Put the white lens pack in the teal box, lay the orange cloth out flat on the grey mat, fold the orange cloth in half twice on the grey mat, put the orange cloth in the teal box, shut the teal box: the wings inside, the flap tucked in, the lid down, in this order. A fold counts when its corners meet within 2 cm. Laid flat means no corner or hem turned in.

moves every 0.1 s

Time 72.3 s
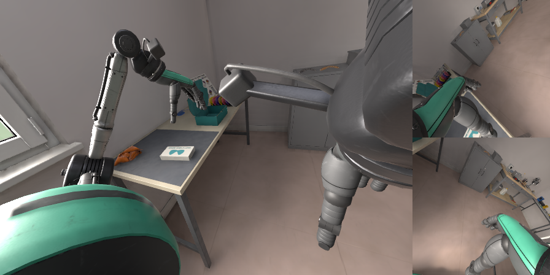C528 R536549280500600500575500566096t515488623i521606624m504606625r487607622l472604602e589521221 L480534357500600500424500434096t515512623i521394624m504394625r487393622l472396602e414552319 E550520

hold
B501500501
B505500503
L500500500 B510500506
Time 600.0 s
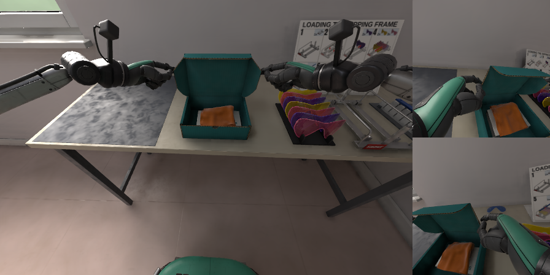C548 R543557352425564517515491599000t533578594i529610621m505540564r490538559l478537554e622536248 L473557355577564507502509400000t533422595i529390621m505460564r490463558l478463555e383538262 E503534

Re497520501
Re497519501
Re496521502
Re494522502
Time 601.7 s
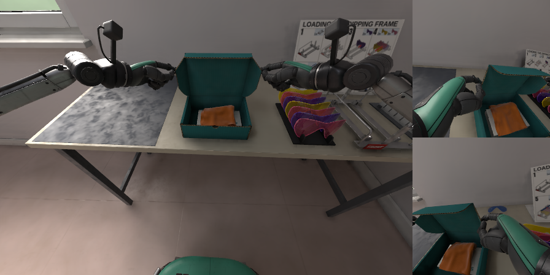C548 R541556352425564517515491599000t533578594i528610621m505540564r490538559l478537554e616555251 L475557355577564508503509400000t532422595i528390621m505460564r490463558l478463555e384539263 E503534

R493500498 L507500496
R493500498 L507500497i501501501
R493500499 L506500498
R494499499i501499501 L506499498
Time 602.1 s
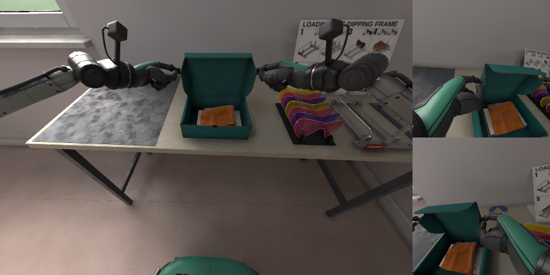C548 R538557351425564517515491598000t533578594i528610621m505540564r490538559l478537554e616556252 L477557354577564508503509400000t532422595i528389621m505460564r490463558l478463555e384539263 E503534

R495499499 L506500498
R496500500 L506500499
R496501499 L505501499
R497501498i502499500 L504501498i502503501
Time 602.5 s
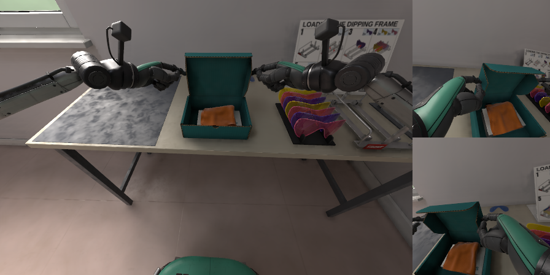C548 R536557351425564517515491598000t533578594i528611621m505540564r490538559l478537554e615556252 L479557354577564508503509400000t532422595i528389621m505460564r490463558l478463555e385539264 E503534

R498502495i502498500 L503503495
R498504492 L502504493
R498505491i502497501 L501506490
R498506491 L500507489500501500500i501504501
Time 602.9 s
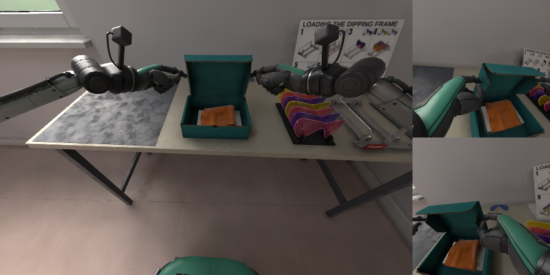C548 R536558349425564518515491598000t533578594i529612620m505540564r490538559l478537554e616557250 L479559351577564508503509400000t532422595i529389621m505460564r490463558l478463555e384539262 E503534

R498506491i501496502 L500506490
R498506492499499500500i500495502 L500505492
R498505494 L500503494
R498503495 L500501495
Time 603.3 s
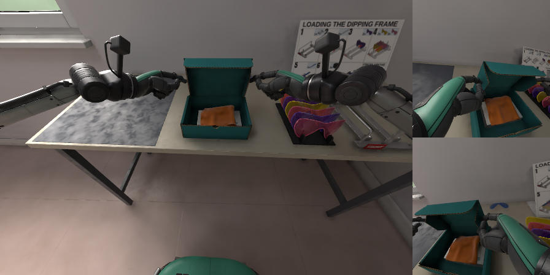C548 R535560345425564517515491598000t533578594i529610621m505540564r490538559l478537554e618556248 L479561348577564508503509400000t532422595i529391621m505460564r490463558l478463555e382540260 E503534

hold
Ri501496501 L501500498
hold
hold
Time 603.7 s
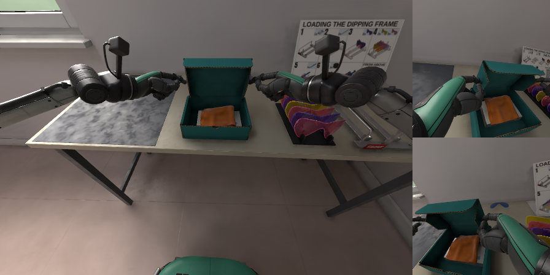C548 R535560345425564517515491598000t533578594i529609622m505540564r490538559l478537554e618556247 L479561347577564508503509400000t532422595i529391621m505460564r490463558l478463555e382540259 E503534

R501500500i500498501 L499500500i500501501
R503500500 L498500500
R505500500i500499500 L496500501
R507501500 L494500501
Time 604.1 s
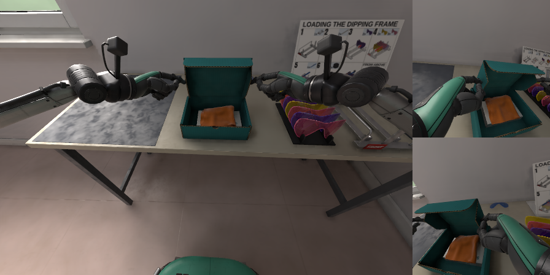C548 R536560345425564517515491599000t533578594i529608622m505540564r490538559l478537554e618556247 L478561347577564508503509400000t532422595i529391622m505460564r490463558l478463555e381539259 E503534

R509501500 L492500502i500501500
R509500501 L491499502i500500499
R509499501 L491498502
R510498500 L491498501
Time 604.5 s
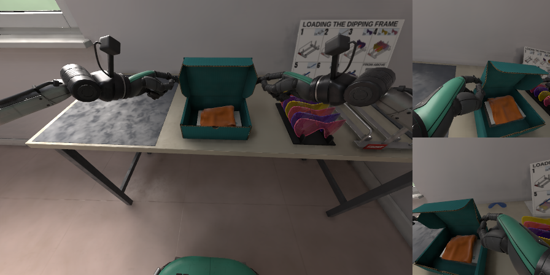C548 R540561345425564517515492599000t533578594i529608622m505540564r490538559l478537554e620555245 L474561348577564508503509400000t532422595i529391621m505460564r490463558l478463555e380539257 E503534

R510498500i500501500 L491498502
R510498501i500502500 L491498502i500501501
R510498502501498498500 L491498503501502502500i500500501
R510497503501495495500 L491498504502505505500
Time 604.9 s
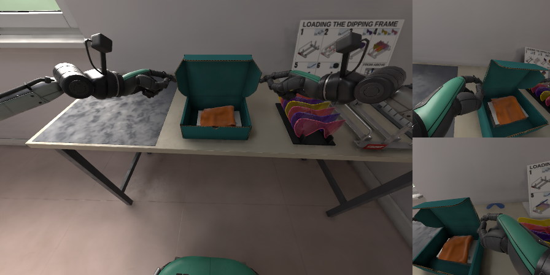C548 R545560346426565516513491599000t533578594i529610622m505540564r490538559l478537554e621553243 L470560349576564507501509400000t532422595i529391622m505460564r490463558l478463555e380538256 E503534

R509495504502493493500 L491495506503507506500i500499500e501495503
R509493505503492493500 L491493508504508507500
R510491506502491492500 L490490508504508508500
R510489507502491492500 L491490508503508508500
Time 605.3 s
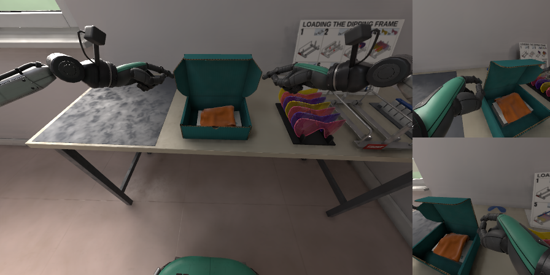C548 R549558348432572510500487599000t533578594i529610622m505540564r490538559l478537554e620553246 L466558352569572502489514402000t532422595i529390622m505460564r490463558l478463555e381537258 E503534

R508487509503492492500 L493488509503508507500
R507487510503492492500 L495488510503508507500
R505487510503491492500 L497489511504509508500
R503487510503490491500 L499489512504509509500
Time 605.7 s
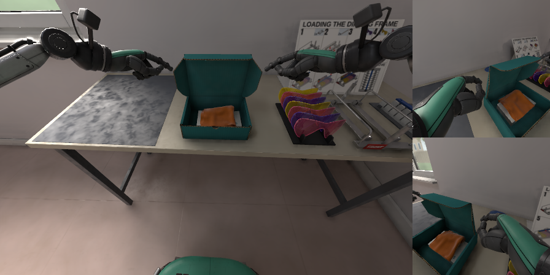C548 R553552352440580504485483598000t533578594i529610622m505540564r490538559l478537554e616551254 L463553356561579497474517405000t532422595i529390622m505460564r490463558l478463555e384536263 E503534

R501487512503489490500 L501487513505510510500
R501486513503488489500 L502485514505512511500
R502485514504488488500 L502484515505512511500
R502484515504488488500 L502484515506512511500
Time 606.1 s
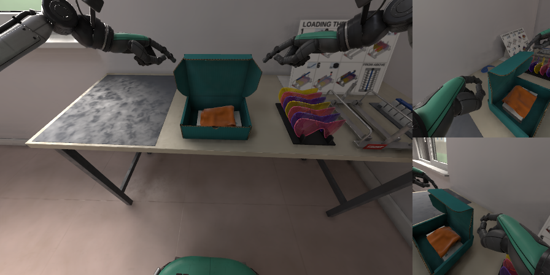C548 R554547357453588499465483592000t533578594i529610622m505540564r490538559l478537554e610547264 L463547362547588494456518412000t532422595i529390622m505460564r490463558l478463555e391534273 E503534

R501484516504488488500 L502483516506512512500
R500484517504488489500 L503481517505512511500
R499486515504489490500 L504483515505510510500
R499487513503491491500 L504486512504508508500
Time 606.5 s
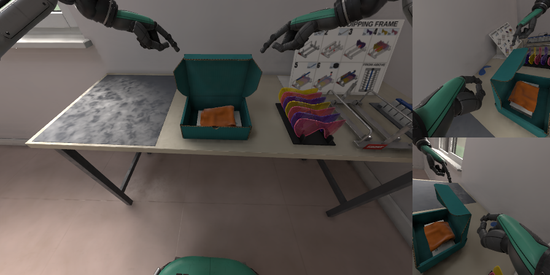C548 R555541364469595497447485583000t533578594i529610622m505540564r490538559l478537554e600539275 L464540369531595494438515423000t532422595i529390622m505460564r490463558l478463555e402529282 E503534

R499489510503493493500 L503489509503506506500
R499492507502495495500 L502492507503505505500
R500496503
L500499501
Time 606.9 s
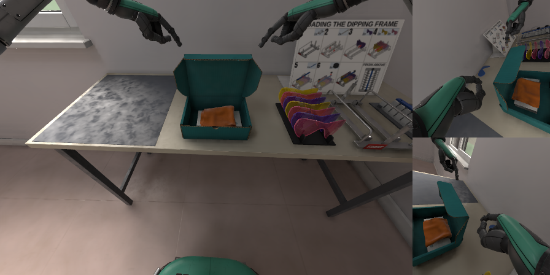C548 R555537367476597497439488578000t533578594i529610622m505540564r490538559l478537554e595534279 L465537372523597496432513428000t532422595i529390622m505460564r490463558l478463555e408525286 E503534

hold
L500499500
hold
Lt500507507i499501500m500501504r500500501
Lt497527522i496502501m500500522r500505511l501502504
Lt490561532i494503502m499474553r499491546l501502527
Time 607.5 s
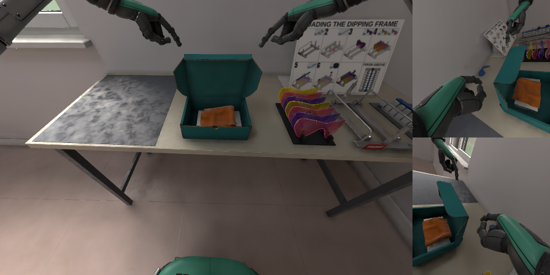C548 R555537367476597497439488578000t533578594i529610622m505540564r490538559l478537554e595534279 L465537373523597496432513428000t532429603i528391622m505462570r490464561l478463555e408525286 E503534

Lt486572523i493505503m499441556r497454562l498479550
Lt486564507i496503501m499442537r498434550l491442546
Lt490538496m499461510r498439519l493431520
Lt495518496m500480500l497456500
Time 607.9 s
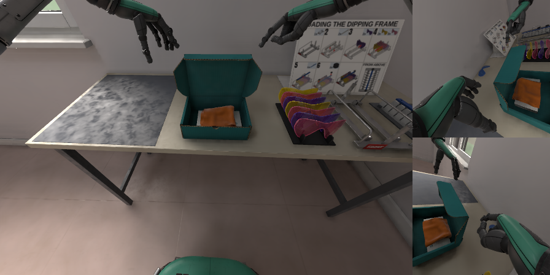C548 R555537367476597497439488578000t533578594i529610622m505540564r490538559l478537554e595534279 L465537372523597496432513428090t517505625i521397625m504404626r488407624l472415610e408525286 E503534

Lt498507498r500486497l500482493
Ll500494497
Rt500495506i499500500m500500503
Rt498476522i496498502m500500522r500495508l500500502
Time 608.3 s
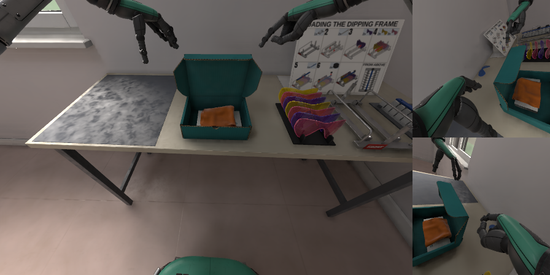C548 R555537367476597497439488578000t533577595i529610622m505540564r490538559l478537554e595534279 L465537373524597496432513428096t515512623i521398626m504394626r487393621l472397603e408525286 E503534

Rt491442532i494497502m500523551r499504539l501497524 Ll500498499
Rt487430525i493496502m499554556r497543562l498517549
Rt486435508m499564538r497572551l494556548
Rt489459497m499546512l493564527
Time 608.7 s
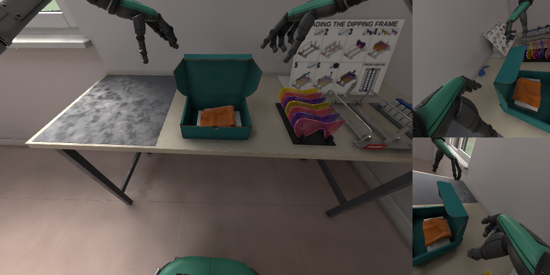C548 R555537367476597497439488578072t521509627i522607624m505584625r488571621l476553603e595534279 L465537372523597496432513428096t515512623i521398626m504394626r488393621l472395602e408525286 E503534

Rt494479495m499522500l497546502
Rr500511498l499520494
Rt499497499m500503500l500510495
hold
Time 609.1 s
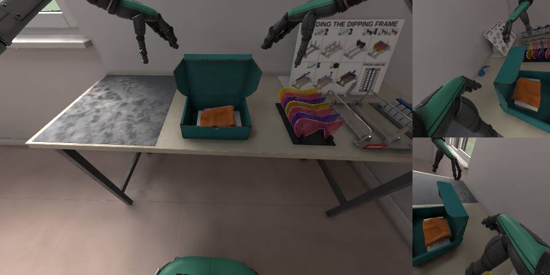C548 R555537367476597497439487578096t515488623i521606624m504606625r487606622l472602604e595534279 L465537373523597496432513428096t515512623i521398626m504394626r488393621l472395602e408525286 E503534

hold
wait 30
R498501502t500508502i500492502m500497500r500497500l500497502 L502501501499500500500t500492502i500501500m500503500r500504500l500502501
R495503505t500514502i500486502m500491500r500491500l500492504 L504504504t500486502i500507500m500509500r500510500l501506503
R492505508499500500500t500516501i500485501m500488500r500488500l500490505 L506507506498500500500t500484501i500509500m500511500r500513500l501508504
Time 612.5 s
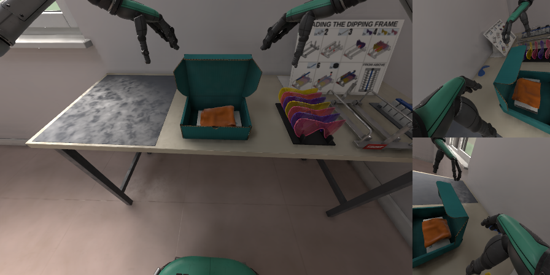C548 R554538368476597497439488578091t515494625i521599626m504603625r487603622l472599605e594534280 L465538373524597495432513428091t515506624i521402627m504397626r488397621l472398603e409525287 E503534

R490507509498500500500t500511500i500489500m500488500r500488500l500491504 L507509508498500500500t500488500m500511500r500513500
R488509508498500500500t500509500i500491500m500488500r500488500l500490502 L510510507498500500500t500491500i500508499m500511500r500513500l500505502
R486510506498500500500t500511500i500489500m500488500r500488500l500489501 L513511504498500500500t500489500i500510500m500511500r500513500l500506503
R485510503t500513500i500489500m500488500r500488500l500488500 L514510500498500500500t500486500i500510500m500512500r500513500l500509503e505500502
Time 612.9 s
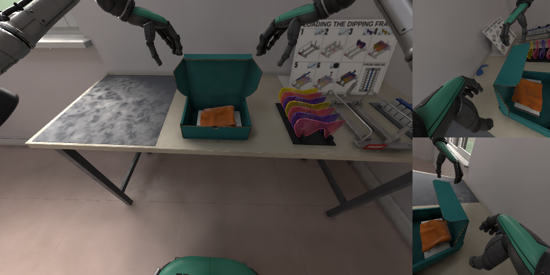C548 R549542372476597494439490579062t515509625i521584626m504587625r487587622l472585609e589534283 L470542376524597491432510428064t515491625i521413626m504412626r488414621l472406607e414526289 E503534

R485509501i500490500m500488500r500488500l500490500 L514510498i500511500m500512500r500512500l500513502
R485508500t500507500i500495500m500490500r500494500l500495500 L514508497t500497500i500511500m500512500r500505500l500515501
R486506500t500502500i500496500m500495500r500495500l500497500e499501500 L514506497t500496499i500504499m500502499r500502500l500509500
R488504500t500499500m500499500r500496500 L512504498t500501500i500502500m500502500r500502500l500499500
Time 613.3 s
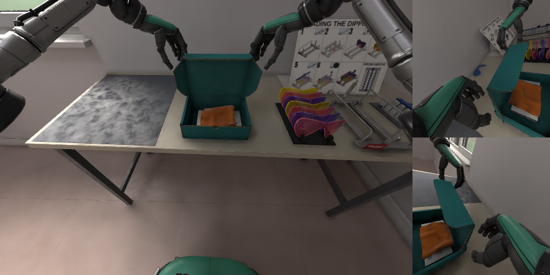C548 R542546372477597493439491579040t515519625i521575626m504574625r487577622l472576609e588535283 L476546375523597490432509428041t515481625i521426626m504425626r488424621l472422609e415527290 E503534

R491501501t500505499i500495499m500498499 L509502498t500498500i500503500m500502500l500502500
R492501500t500502500i500499500m500498500r500498500 L508502498t501489498i500509499m500506499l500503500
R492501499t500505499i500497499 L507501498t500499500i500501500m500501500
R493501498t500499500i500501500 L507500497t500501500i500499500m500501500
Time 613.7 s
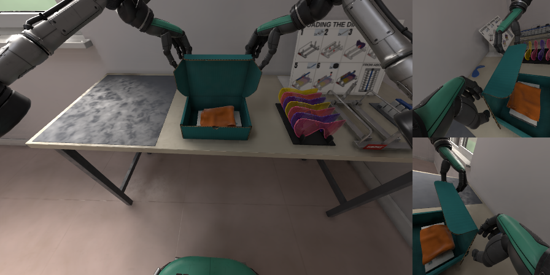C548 R538547372476597494439490579036t515522624i521572625m504573625r487573622l472575609e587536284 L480547374523597490432509428030t516474623i521431625m504428625r488426621l472424609e416527290 E503534

R493500497t500499500i500501500 L506499496
R493499496 L506500496i500499500
R494500496 L506500496t500502500
R494501497 L506499497
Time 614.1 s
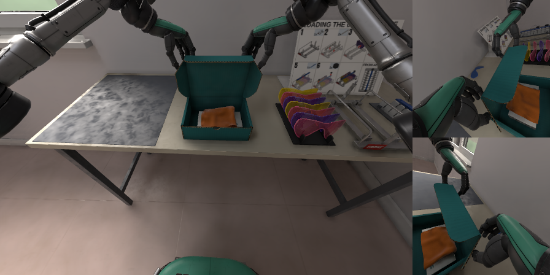C548 R535547371476597494439490579037t514520624i521572625m504573625r487573622l472575609e587537284 L482547373524597491432510427038t514480624i521427625m504427625r488426621l472424609e416528290 E503534

R494501499 L505499498
R495500499 L505499498
R495500499t502502500 L505499498t502498501
R495500499 L505499498501500500500t503497501
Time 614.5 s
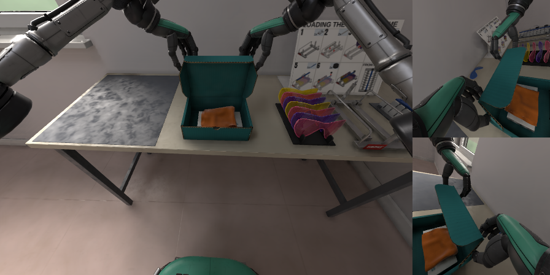C548 R533547371476597494439490579039t513519624i521572625m504573625r487573622l472575609e586537284 L484547372524597491432510428040t513482624i521427625m504427625r488426621l472424609e416528290 E503534

R495499498501500500500t503503500 L505499498502500500500t503496500
R496500498502500500500 L504500498502500500500t503495500
R497501497503501500500t503504500 L503500497503500500500t504495499
R498501494506501500500t504504500 L502501494506499500500
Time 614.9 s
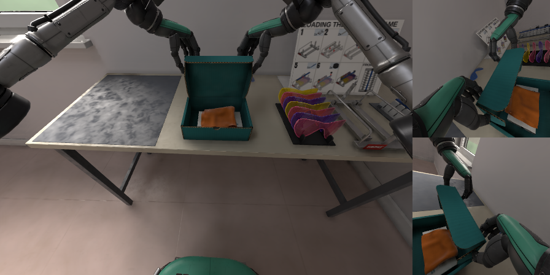C548 R532547370477597496439488579038t513519624i521573625m504573625r487573622l472575609e588538283 L486547372523597494432512428039t514482625i521427625m504427625r488426621l472424609e415528290 E503534

R498502490509500500500t504504500 L501503490509499499500t504495499
R498504486511500500500t504504500 L500505487511500499500t504495500
R498505483512500500500 L499506485511500499500t504495500
R498506483512500500500 L499506484512500499500
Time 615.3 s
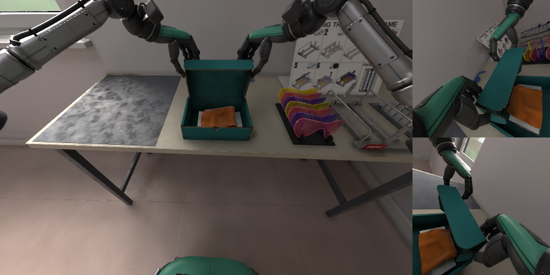C548 R531549365477597512440476576037t514521625i521573625m504573625r487573622l472575609e596545277 L485549367524597509432523430038t515480625i521427625m504427625r488426621l472424609e405531285 E503534

R499507484512500500500t504504499 L500507485512500499500t503495499
R499506486511500499500 L501507488511500499500e482503486
R498505489509500499500t505503499 L501506489509501499500
R497504492507500500500 L501505491507501499500
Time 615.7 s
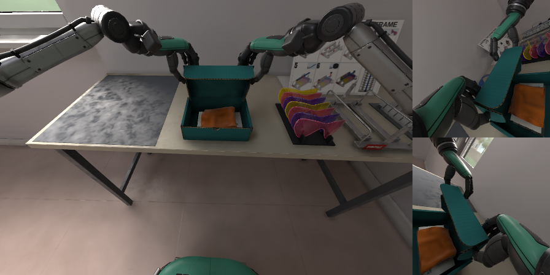C548 R531551360478594527439465571035t515522624i521573625m504573625r487573622l472575609e604550270 L485551363525594525432535435035t515478624i521427625m504427625r488426621l472424609e397533279 E503534

R497504494505499501500t504501500 L501505493504500500500
R498502496 L501503496502500500500t502498500
R499501498500500500500 Lt502499500
hold
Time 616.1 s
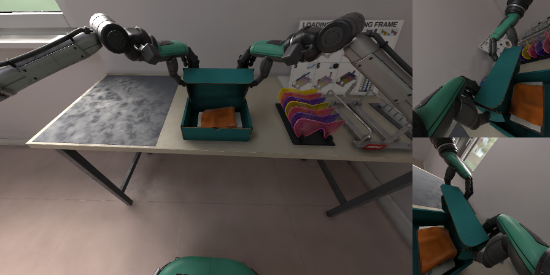C548 R531552359478592531439462569036t516521624i521573625m504573625r487573622l472575609e605551268 L485552361525592529432538437035t515478624i521427625m504427625r488426621l472424609e395534277 E503534

Rt503502501 Lt502499501
hold
R500501498501500500500 L501502498501500500500t502499501
R501502497503500500500 L501503496503500499500
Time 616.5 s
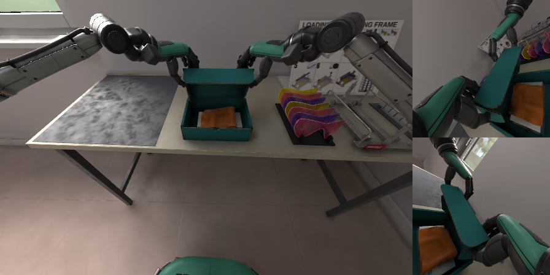C548 R531552358478592532439462569037t516521625i521573625m504573625r487573622l472575609e606551268 L486553361525592529432538437037t515479625i521427625m504427625r488426621l472424609e395534277 E503534

R501504495504501500500 L500504494504499499500t503499500
R500506493505501500500t502502499 L500505493505499500500
R500508491506500500500t501502499 L500507491506500500500t503499499
R500509490507500500500 L500509490507500499500
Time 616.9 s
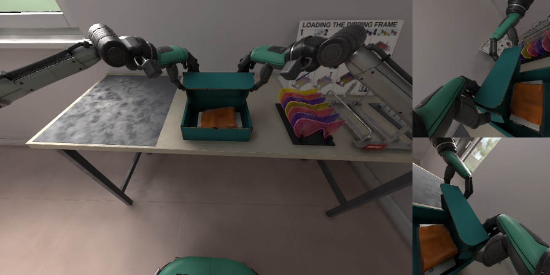C548 R531555356478590539439457566037t516521624i521573625m504573625r487573622l472575609e609554263 L485554358525590536433543440038t515480625i521427625m504427625r488426621l472424609e392536274 E503534

R500509491507500500500 L500510490507500499500t502498499
R499509492507500500500t501501500e509503487 L500510490507500500500
R499510492507500499500t500501500i501499500 L500511490507500500500i500501500
R499510491507500499500 L500511491507500499500
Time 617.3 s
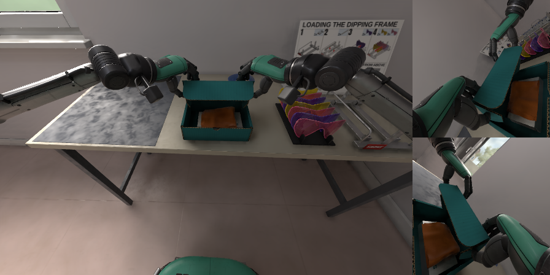C548 R531558352479585548439450561038t516520624i521573625m504573625r487573622l472575609e613555257 L485558354526585546433550445038t515480624i521426625m504427625r488426621l472424609e388539269 E503534

R500509491507500500500t500502500 L499510492507500499500t502498500
R499509492506500500500i500499500 L500510492506500500500
R499510493506500500500t501503500 L500511493506500500500i500502500
R499511494506500500500 L501511493506500500500
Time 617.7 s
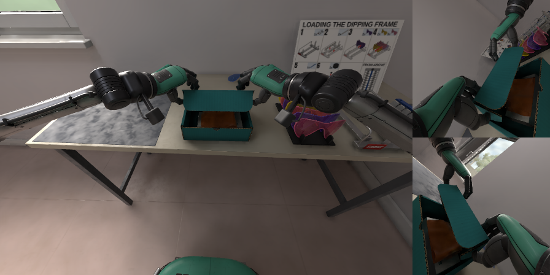C548 R531562349479580557439444556039t514519625i521573625m504573625r487573622l472575609e615558252 L485562351526580555433556451038t515480624i521426625m504427625r488426621l472424609e386543265 E503534

R500510495505500500500 L501510494505500500500t502497500
R500508496504500500500t502504500 L500509496504500499500i500502500
R500507498503500500500t502505499 L500507497503500499500
R500505499502500500500 L500504498502500500500
